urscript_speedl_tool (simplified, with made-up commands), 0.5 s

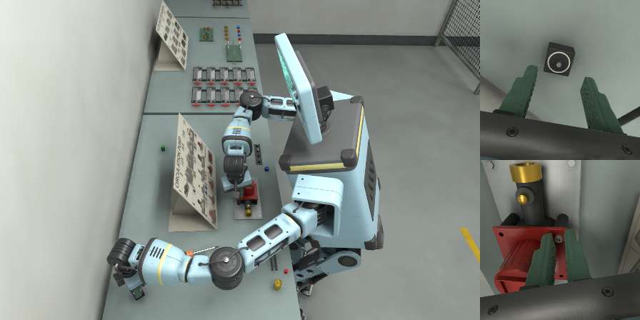R 45 1190 996, 12 98 13, -96 15 -24, 13. L -300 1196 590, 1 100 0, 61 -1 -79, 50. Base. Camera 1260, 3 70 71, 100 -4 0

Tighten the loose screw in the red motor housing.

right: speedl(in_tool([0.000, 0.000, -0.001, 0.00, 0.01, -2.14]), a=5)
right: rq_move(226)
left: speedl(in_tool([0.000, 0.000, 0.000, 0.00, 0.00, 0.00]), a=5)
left: rq_move(140)
set_base([0.000, 0.000, 0.000])
